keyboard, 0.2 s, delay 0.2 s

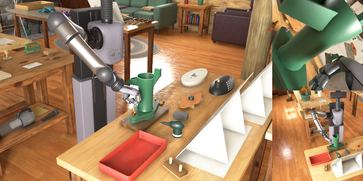R 3 607 1179, 18 98 0, 98 -18 1, 0, tips 18 37 68, 14 40 105, 5 37 63, -8 34 56. Base. Camera 712, 1 41 91, 100 -2 0

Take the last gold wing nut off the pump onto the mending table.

> a1 r1 s1 q1
